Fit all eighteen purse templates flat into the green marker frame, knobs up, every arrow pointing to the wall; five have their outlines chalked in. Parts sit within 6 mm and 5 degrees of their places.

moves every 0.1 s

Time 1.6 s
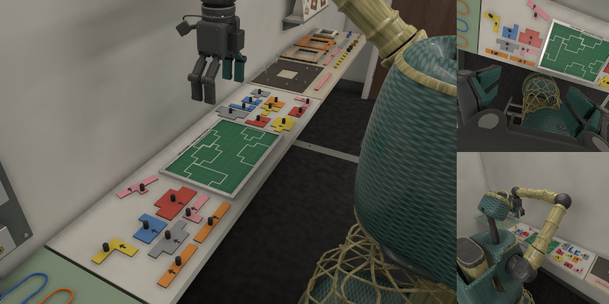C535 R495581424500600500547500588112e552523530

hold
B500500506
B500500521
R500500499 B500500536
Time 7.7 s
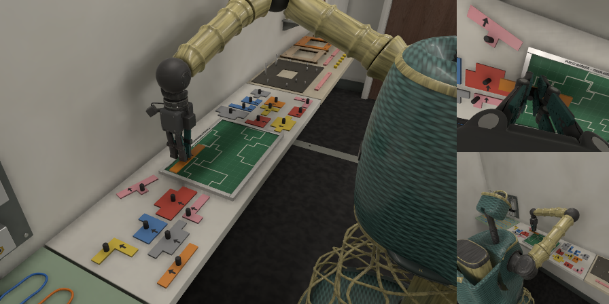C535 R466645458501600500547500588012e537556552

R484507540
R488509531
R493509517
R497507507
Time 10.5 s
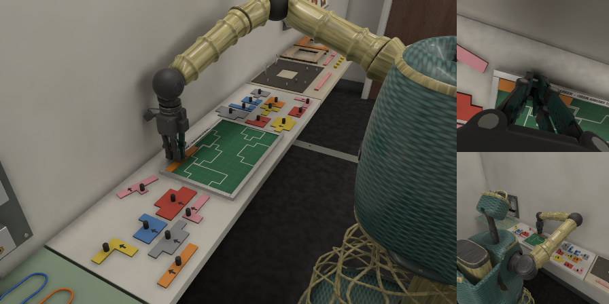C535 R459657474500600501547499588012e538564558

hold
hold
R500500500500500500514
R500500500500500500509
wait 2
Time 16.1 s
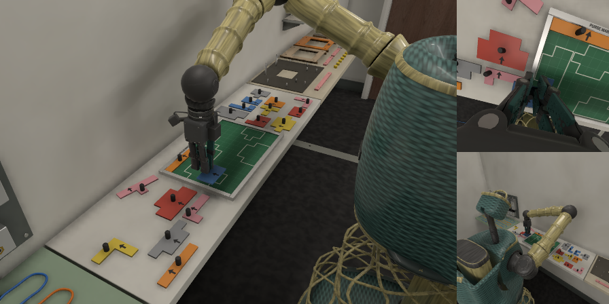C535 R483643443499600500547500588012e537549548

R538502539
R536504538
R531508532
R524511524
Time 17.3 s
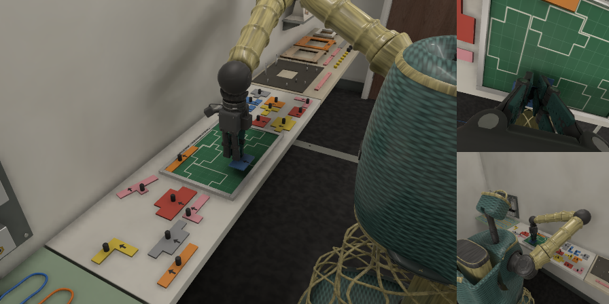C535 R504649465500600500547500588012e552550567

R499520501500499500500
R499520500
R500513500
R501506499
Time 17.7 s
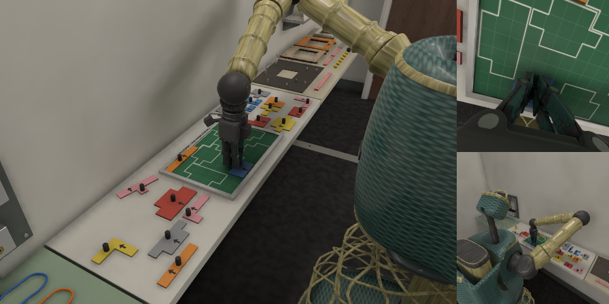C535 R504656465500600501546499589012e550553567

R501503499
R501502499
hold
R501502500
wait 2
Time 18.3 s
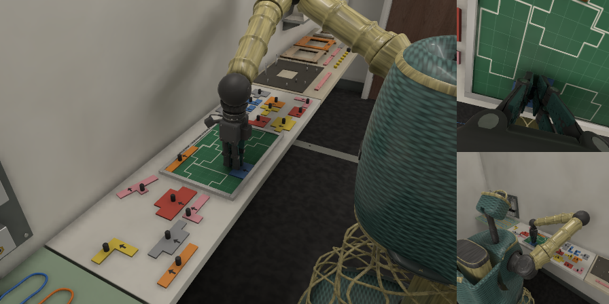C535 R504657465500600500546500589012e550554567

R500502500500500500514
R500502500500500500509
hold
hold
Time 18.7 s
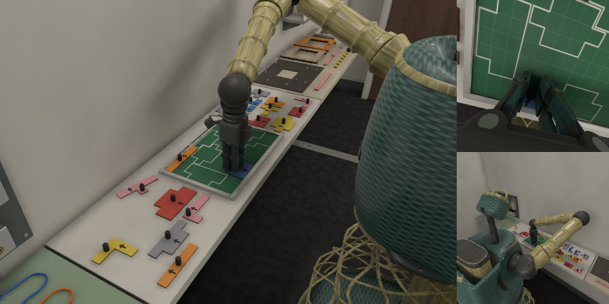C535 R504658465500600500546500589021e549554567

R500495499500500500507
R500488499
R498480496
R494473490
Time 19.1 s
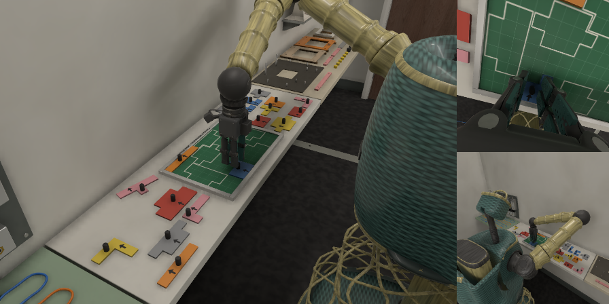C535 R503651464500600500546500589028e551552566

R486475479
R477484466
R472494458
R470499456
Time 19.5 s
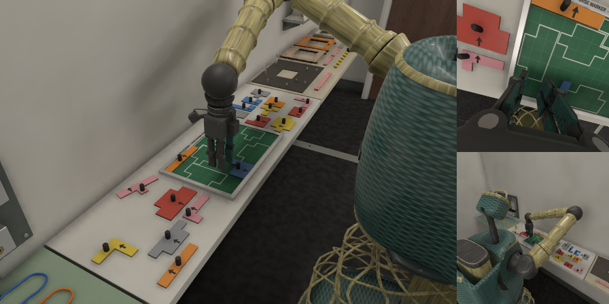C535 R493645449501600501546499589028e542548554

R470500456
R470500456
R471501456
R471504456
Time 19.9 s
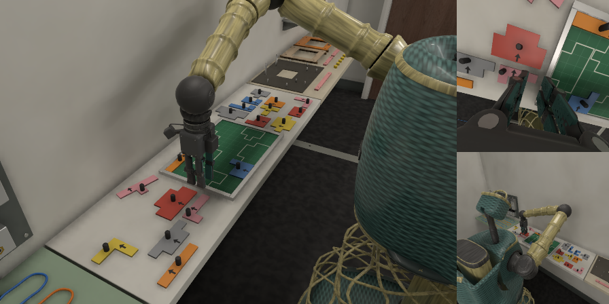C535 R481645430501600501546499589028e530550536

R473507461
R478512468
R485513478
R492512488
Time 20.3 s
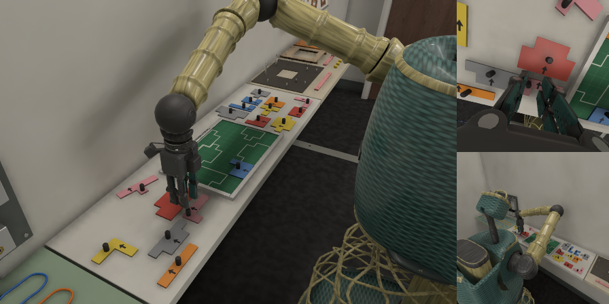C535 R472650417501600501546499589028e521555521

R497508495
R499504499
hold
hold
hold
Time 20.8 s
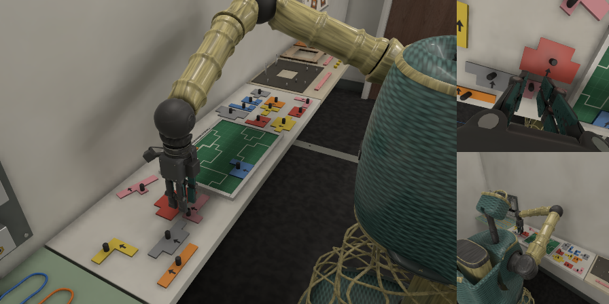C535 R472652417500600500546500589028e520556520

R499508501
R498515501500500501496
R499517500
R500512500
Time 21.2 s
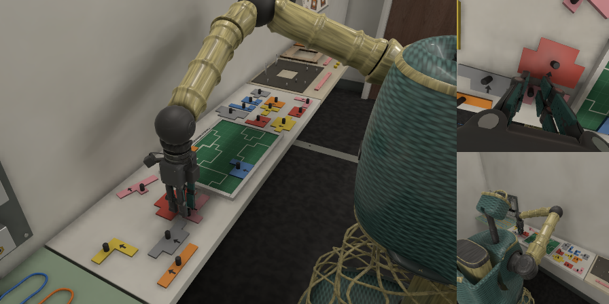C535 R471656417499600500546500589024e519559520

R500506500500500500500
R500502500
hold
R501500500500500500483
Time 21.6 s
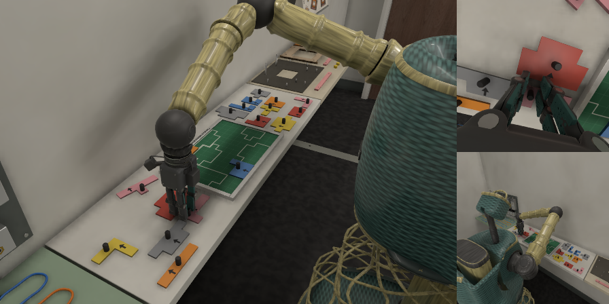C535 R471659417499600500546500589024e519560520

hold
hold
hold
R500498499
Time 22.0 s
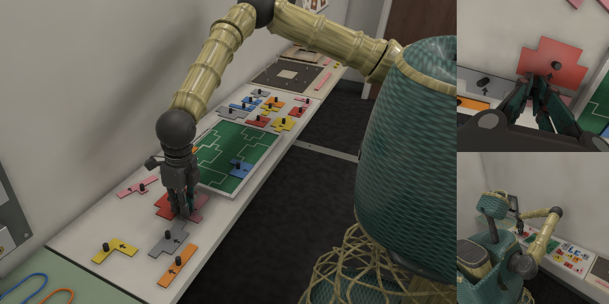C535 R471659417499600500546500589012e519560520

R500492499
R500483501
R498472507
R496466515
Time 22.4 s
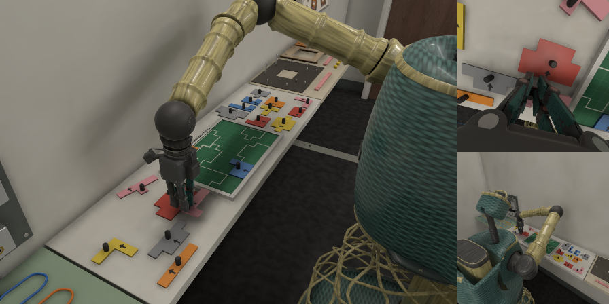C535 R471654417499600500546500589012e521556521

R492473530
R488484543
R485493551
R485498553
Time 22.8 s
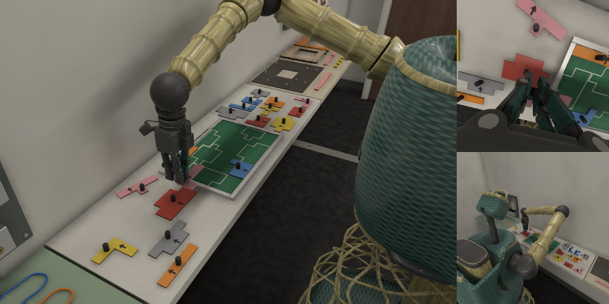C535 R466643435499600500546500589012e527554534

R486502551
R487505549501501499500
R489508541
R492510530
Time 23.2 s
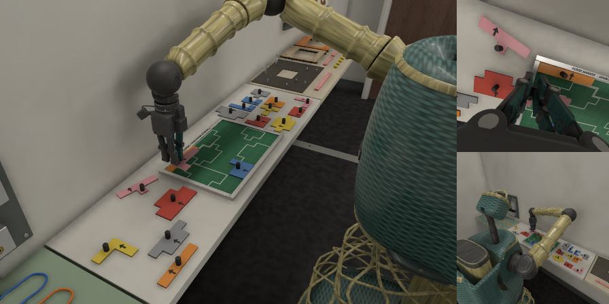C535 R460645456501600500547500588012e532558547

R495509517
R498507507
hold
R500501500
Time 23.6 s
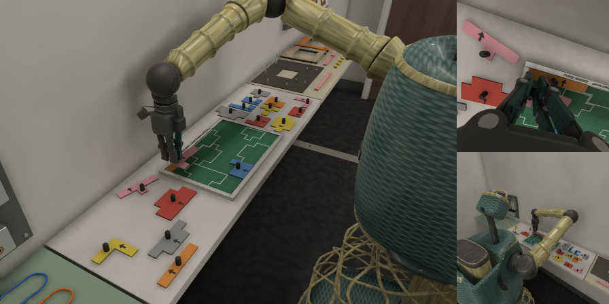C535 R459649460500600501547499588012e533559550

hold
hold
R499503500497497495500
R498507500495494491500
R498514501496495493500
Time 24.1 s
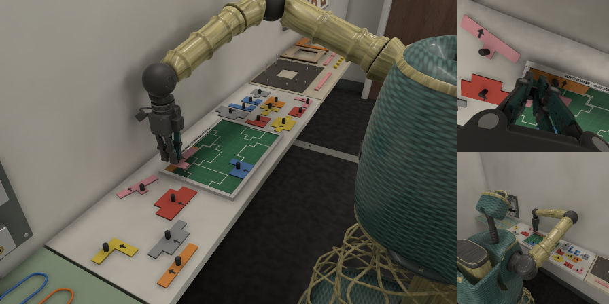C535 R459649461505600498544499590012e532563550

R499518500
R501516499
R500512499
R499507500
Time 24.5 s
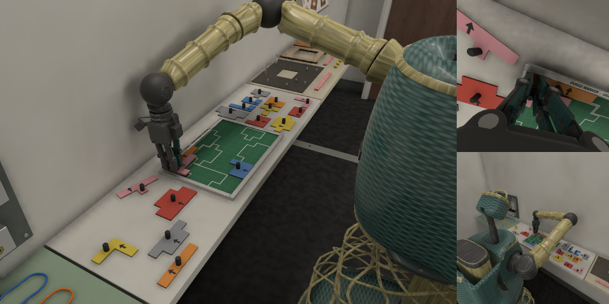C535 R458657461509600496541500591012e530568550

R499503499
R499502499
hold
R499503500
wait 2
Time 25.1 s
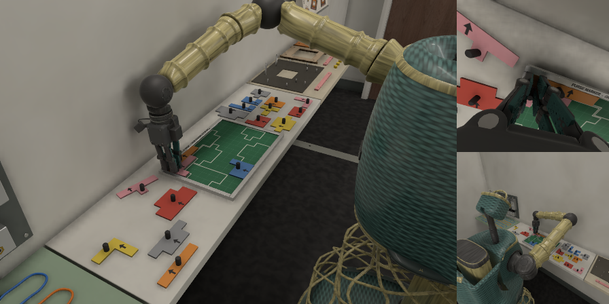C535 R458657461509600496542500591012e530568550

R500498500
R500493500
R500491499
R500492499e500494497
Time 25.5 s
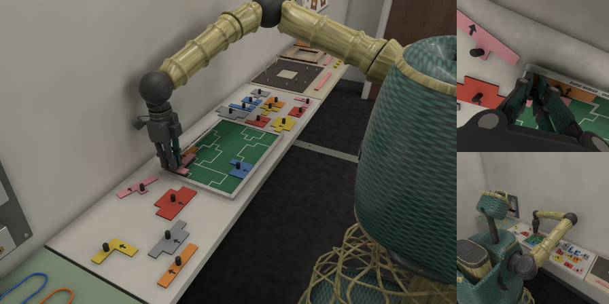C535 R458655460509599496541500591012e530567550

R500495500e501494498
hold
hold
hold
hold
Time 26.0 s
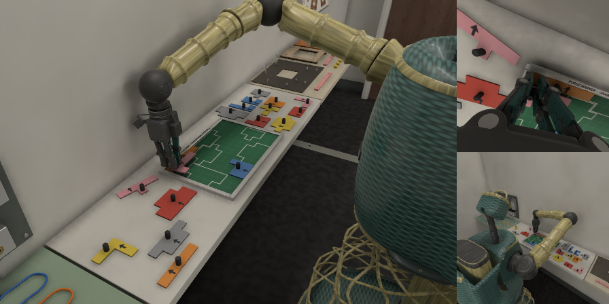C535 R458654461509599496542500591012e531566549

R501503500501500501500
R503506500502500502500
R502507500
R501506499
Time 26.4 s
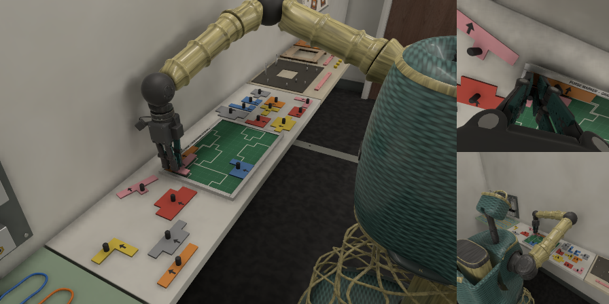C535 R459656461507600498542499591012e531566549

R499504499
R498502499
R498501499
R500502499
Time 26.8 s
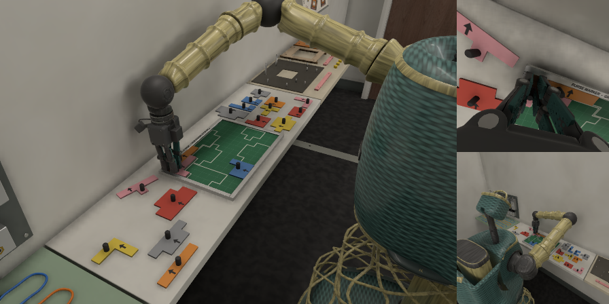C535 R458657460508600498542499591012e530566549

R500502500
hold
hold
R500497500
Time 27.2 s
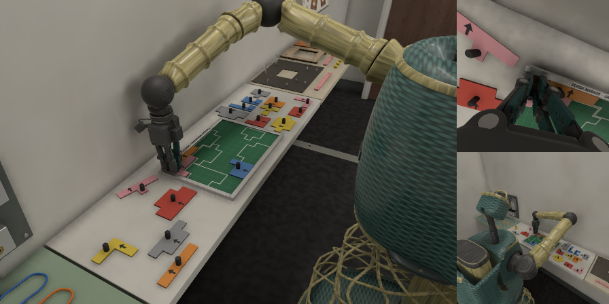C535 R458657460507600498542499591012e530567549

R500492500
R500490500
R501492500
R500496500
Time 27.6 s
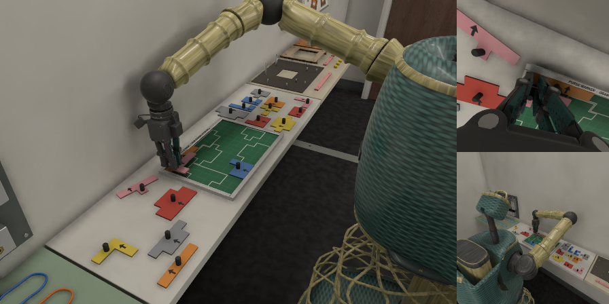C535 R458654461507600498542499591012e531565549

hold
R500499499
hold
hold
hold
